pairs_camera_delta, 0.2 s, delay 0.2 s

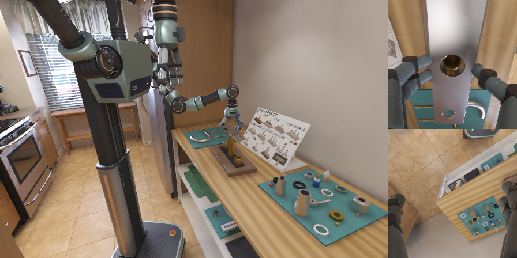R -62 -121 500, 4 93 37, 16 -37 92, 126, tips 0 -75 146, 12 74 147, -12 74 147. L 226 5 1124, 5 92 39, -97 13 -20, 52, tips 0 35 145, 12 -34 146, -12 -34 146. Base. Camera 1498, -5 -93 -37

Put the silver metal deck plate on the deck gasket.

R: position x=+0 y=+0 z=+0 | L: position x=+0 y=+5 z=+1 rotation rx=+0.1 ry=+0.4 rz=+0.2 grip=-15 thumb thumb_x=+0 thumb_y=-28 thumb_z=-8 index index_x=+0 index_y=+23 index_z=-6 middle middle_x=+0 middle_y=+23 middle_z=-5 | base forward=+0 left=+0 turn_left=+0.0
